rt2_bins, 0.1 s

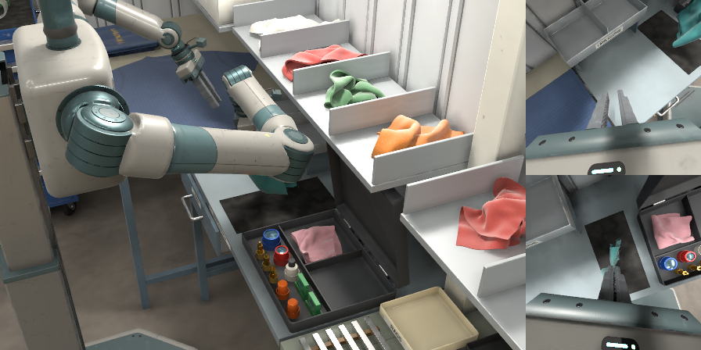R 531 156 156, 24 -4 -97, -47 -88 -8, 3. L 499 518 161, 43 -25 -86, -50 -87 0, 22. Base. Camera 7 -1286 1191, 28 77 -58, 94 -35 -2

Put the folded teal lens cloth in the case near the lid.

0 131 122 129 125 126 142 255 128 128 128 128 128 128 212 128 128 128
